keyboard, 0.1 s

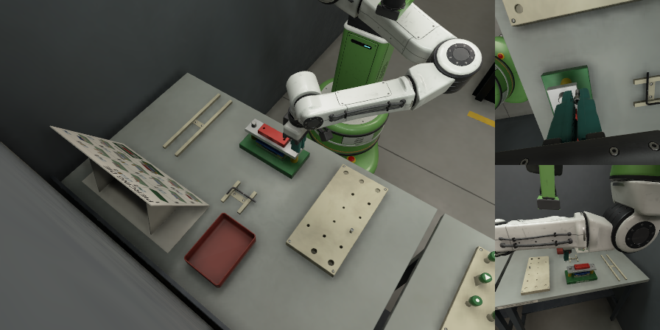R 97 831 581, 0 100 0, -61 0 -79, 9. Base. Camera 993, -5 85 53, 100 6 0

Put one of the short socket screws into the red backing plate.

> a9 f2 w17 x9
